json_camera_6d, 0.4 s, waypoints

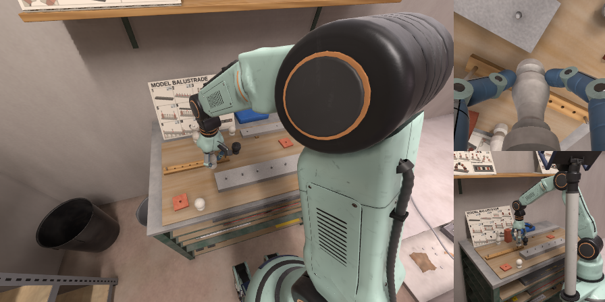R -59 32 634, -1 64 77, -97 20 -17, 35, tips 0 -24 146, 23 13 146, -22 13 146. Base. Head -14 50. Camera 646, 0 -64 -77
{"arm": {"position": [-0.059, 0.032, 0.634], "rotation": [0.259, 0.744, -0.616, -0.966, 0.195, -0.171], "gripper": 0.035, "thumb": [0.000, -0.024, 0.146], "index": [0.023, 0.013, 0.146], "middle": [-0.022, 0.013, 0.146]}, "base": [0.000, 0.000, 0.000], "head": [-0.244, 0.872]}

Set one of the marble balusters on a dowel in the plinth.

{"arm": {"position": [0.059, 0.043, 0.630], "rotation": [0.259, 0.740, -0.621, -0.966, 0.199, -0.166], "gripper": 0.020, "thumb": [0.000, -0.017, 0.144], "index": [0.013, 0.008, 0.142], "middle": [-0.012, 0.008, 0.142]}, "base": [0.000, 0.000, 0.000], "head": [-0.244, 0.873]}
